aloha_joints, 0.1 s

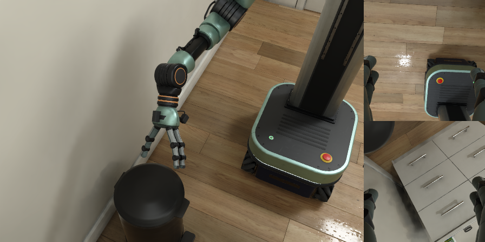R joints 15 24 72 49 -46 -86, 657 -371 642, 72 22 -66, 17 87 47, 126, tips 0 -75 145, 12 74 147, -12 74 147. L joints 5 0 108 0 -113 90, 432 237 649, 0 0 -100, 0 -100 0, 126, tips 0 75 145, 12 -74 147, -12 -74 147. Torso joints 554. Camera 1125 -90 1499, -56 -26 -78, -43 90 1
[0.092, -0.001, 1.886, -0.001, -1.978, 1.570, 1.00, 0.000, 0.075, 0.145, 0.012, -0.074, 0.147, -0.012, -0.074, 0.147, 0.267, 0.426, 1.264, 0.848, -0.801, -1.494, 1.00, 0.000, -0.075, 0.145, 0.012, 0.074, 0.147, -0.012, 0.074, 0.147, 0.554]

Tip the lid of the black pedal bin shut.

[0.092, -0.001, 1.885, -0.002, -1.977, 1.570, 1.00, 0.000, 0.075, 0.145, 0.012, -0.074, 0.147, -0.012, -0.074, 0.147, 0.219, 0.476, 1.418, 0.838, -0.868, -1.387, 1.00, 0.000, -0.075, 0.146, 0.012, 0.074, 0.147, -0.012, 0.074, 0.147, 0.554]
